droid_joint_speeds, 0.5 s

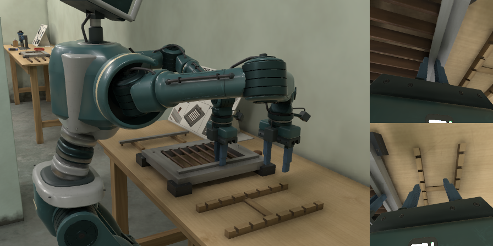R joints 112 57 -123 105 -82 74 -145, 445 -294 913, 0 0 -100, 14 -99 0, 58. L joints 94 -5 -108 85 96 -73 88, 385 -100 863, 0 0 -100, 0 -100 0, 17. Torso joints 367. Base. Camera -291 -1083 1344, 46 84 -29, 88 -48 1

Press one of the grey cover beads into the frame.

[0.00, 0.00, 0.00, 0.00, 0.00, 0.00, 0.00, 0.47, 0.01, -0.01, -0.02, -0.01, 0.01, 0.02, 0.00, 1.00, 0.001, 0.000, 0.000, 0.000]
